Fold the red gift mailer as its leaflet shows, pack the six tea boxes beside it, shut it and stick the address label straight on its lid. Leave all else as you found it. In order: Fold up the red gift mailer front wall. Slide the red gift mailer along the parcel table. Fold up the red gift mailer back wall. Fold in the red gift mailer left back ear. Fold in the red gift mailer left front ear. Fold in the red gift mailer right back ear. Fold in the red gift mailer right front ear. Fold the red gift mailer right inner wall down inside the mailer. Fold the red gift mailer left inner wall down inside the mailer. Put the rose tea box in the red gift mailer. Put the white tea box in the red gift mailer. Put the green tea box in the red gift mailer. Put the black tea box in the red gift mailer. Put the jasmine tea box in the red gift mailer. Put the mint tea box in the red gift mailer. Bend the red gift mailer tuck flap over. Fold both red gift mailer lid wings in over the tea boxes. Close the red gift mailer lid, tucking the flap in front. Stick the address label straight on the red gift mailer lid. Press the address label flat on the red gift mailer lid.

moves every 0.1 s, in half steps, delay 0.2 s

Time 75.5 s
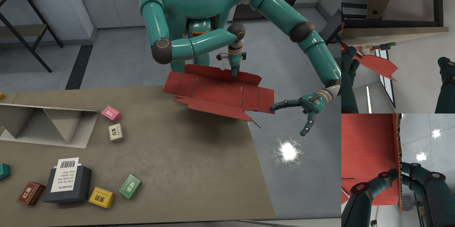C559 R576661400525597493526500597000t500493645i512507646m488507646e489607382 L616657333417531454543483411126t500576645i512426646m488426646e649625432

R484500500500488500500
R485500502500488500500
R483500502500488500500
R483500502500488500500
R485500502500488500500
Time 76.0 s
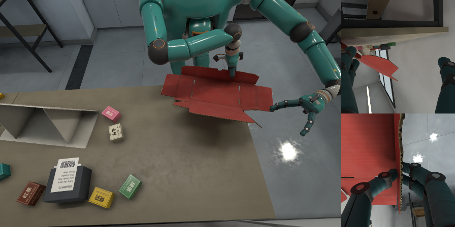C559 R572661400526597496517500599000t500493645i512507646m488507646e485607382 L616657333417531454543483411126t500576645i512426646m488426646e649625432

R485500502500488500500
R483500502500488500500
R483500502500488500500
R483500502500490500500e484492498
R487500501500492500500
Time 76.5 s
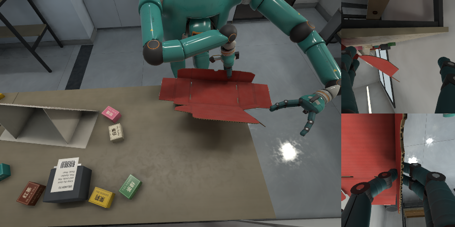C559 R567661401526596498505500600000t500493645i512507646m488507646e480608381 L616657333417531454543483411126t500576645i512426646m488426646e649625432

R494500500
R500500500500498500500
R500500500
hold
Rt500510495i500492497m500492497 L488506497501502502500
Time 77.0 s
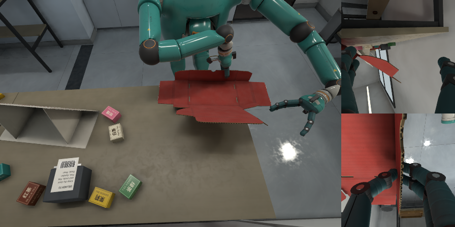C559 R565661401526596500499500600000t500493645i512507646m488507646e477607381 L616657333417531454543483411126t500576645i512426646m488426646e649625432

R500500500498504501500t500501500i500499500m500499500 L462516488503510505500
R500500500496506501500t500499500i500501500m500501500 L443526482504514507500
R501500498496506499500t500498500i500503500m500502500 L441528480504514509500
R501502498496504501500t500497499i500504499m500503499 L447526482504514509500
R500508500489502501500t500493499i500507499m500507499 L447516490504514507500
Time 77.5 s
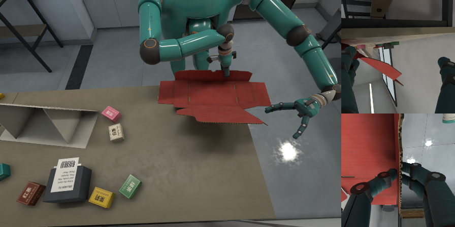C559 R565661401526597498501502600000t500491646i512509647m488508647e478606381 L609660331413529459538487409126t500576645i512426646m488426646e642627426

R499514502484502500500t500485500i500515500m500516499 L451508499503512505500e430486454
R499516502481502501500t500478501i500521501m500522501 L474504503
R501516502483500502500t500477501i500522501m500523501 L494498500500502500500
hold
hold
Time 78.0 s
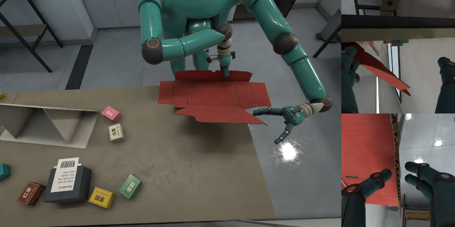C559 R565663401525596486504513599029t500477645i512523647m488522646e481606381 L596664329408524470529491405126t500576645i512426646m488426646e624626413

R498500499
hold
hold
L502500501
R504500501 L505500503e522506512 B500500498
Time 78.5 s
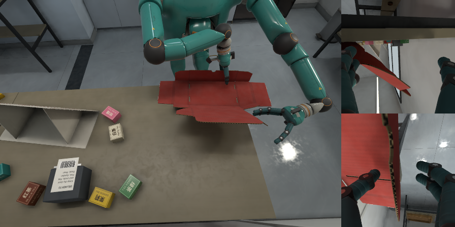C559 R565664401525595483504517598059t500461646i512537647m488538647e482606381 L597664330408525470529491405126t500576645i512426646m488426646e623626412

R507500504500498500500 L512500508500498500500 B501500495
R512500508498496499500 L522502512500496500500 B501500491
R514500508498494499500 L527500514500494500500 B501500488
R518500511500494500500 L530500519500494500500 B502500485
R519498513500494500500 L537500523500494500500 B502500483
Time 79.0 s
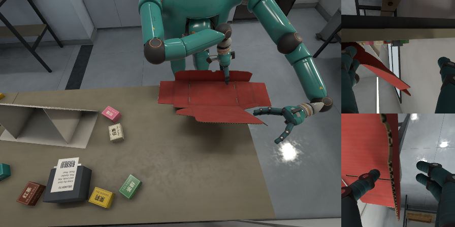C559 R565664401525595482504518598060t500461646i512537647m488538647e482606382 L597664330408525470529491405126t500576645i512426646m488426646e630627415

R523500515500492500500 L543502524500492500500 B502500481
R525500515500492500500 L545500527500492500500 B503500480
R526500517500492500500 L547498527500492500500 B503500479
R526500517500490500500 L547500527500490500500 B503500478
R524500517500490500500 L547500527499490502500 B503500478
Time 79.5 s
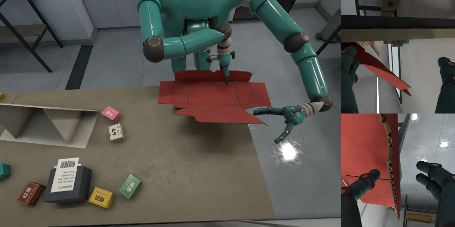C559 R565664401525595482504518598060t500461646i512537647m488538647e481607384 L597664330408525470529491405126t500576645i512426646m488426646e639629418

R523500515500492500500 L547500527499492502500 B502500479
R523500515501492498500 L543500524500494500500 B502500480
R521500514500494500500e520494501 L537500523500494500500 B502500482
R520500512500494500500 L532500519500494500500 B502500484
R516500510500494500500 L529500516500494500500 B502500487
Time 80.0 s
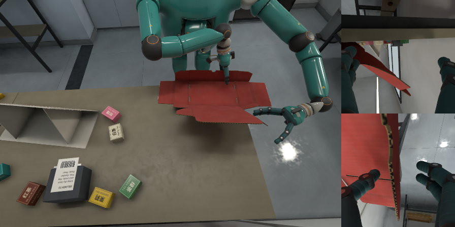C559 R565664401526595482504518598060t500461646i512537647m488538647e479607388 L597664330408525470529491405126t500576645i512426646m488426646e645628419

R510500509 L522500512 B501500490
R507500504500498500500 L514502508500498500500 B501500493
R504500501 L507500506
R502500501
hold
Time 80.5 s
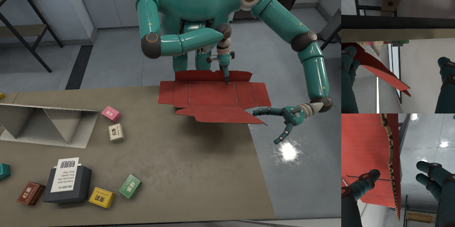C559 R565664401525595482504518598060t500461646i512537647m488538647e479606389 L597664329408525470528491405126t500576645i512426646m488426646e647628418

hold
hold
R498512499492500500500 L478502498501508502500
R496524499485502502500 L456502494505516505500
R496528499483502502500 L444504491504518507500
R498526499484500500500 L448506492505518505500
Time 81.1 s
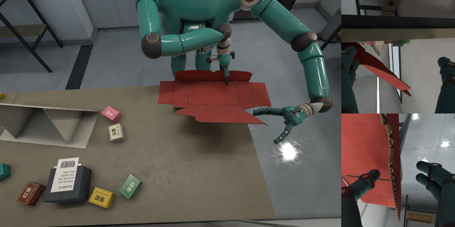C559 R565664401525595481504519598060t500461646i512537647m488538647e479607389 L596664330408525471528491404126t500576645i512426646m488426646e646628417

R498522499490500499500 L453504498505516505500
R500518500 L457502499503510503500
R500516500 L461502500502508501500
R500520500 L463502500502510501500
Rt500501500 L463502498501510502500
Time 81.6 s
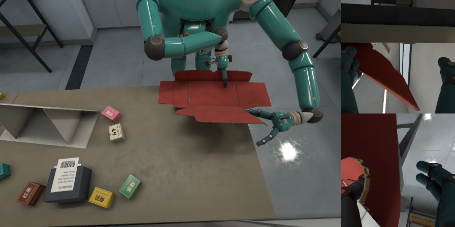C559 R564671400525592469505531595060t500461646i512537647m488538647e481609390 L581665329403520487512497401126t500576645i512426646m488426646e634631407

R499518498t500502500 L463502498501508502500
L477496502
Rt500503501 L492488506501502498500
Rt500504501 L499486510501502496500m500499500
L499486512501502496500
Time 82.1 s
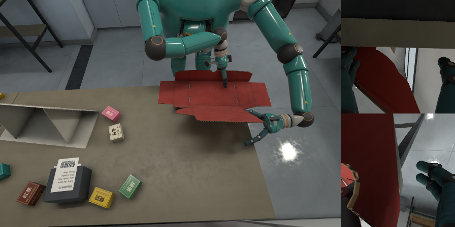C559 R564672401525591466505533594062t500459645i512537647m488538647e482610390 L572665329402519495505498400126t500576645i512426646m488427646e629632404

Rt500505501 L499488512501502496500
L499488510501502496500
Rt500505501 L501490511502504494500t500499501
Rt500506501 L501492511500504494500
L501492511500502494500m500497499
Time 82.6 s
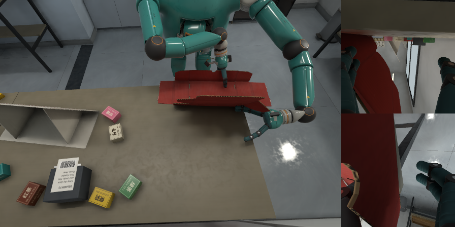C559 R564672401525591466505534594062t500459645i512537647m488538647e482610390 L571662332403522496503498400126t500576645i512426646m488427647e635629406

L501492513502502494500
R499518498508500502500t500506501 L501492513502502494500
L499492512499502496500m500496499
L500486515490502499500
L500480515479500501500m500495498
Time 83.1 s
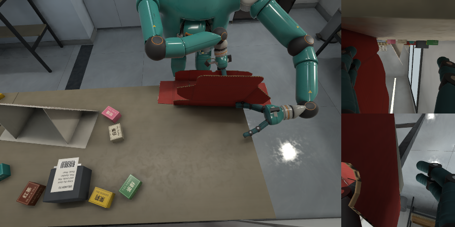C559 R564672400525591466505534594061t500460646i512537647m488538647e482610390 L572659336404528499501498400126t500575646i512426646m488428647e639626409

R501518498t500506501 L500478515475500501500
Rt500507500 L500480515474500503500m500494497
L502480515472500503500
L503480519473500501500m500494497
L503480521473500501500m500493497
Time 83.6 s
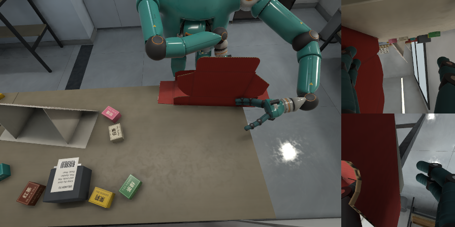C559 R564671400525591466505534594061t500460646i512537647m488538647e482610390 L572655340404528494500479402126t500575646i512426646m488428648e646624415

L501482519472500503500
L501488511483500502500
hold
hold
Lm500494497
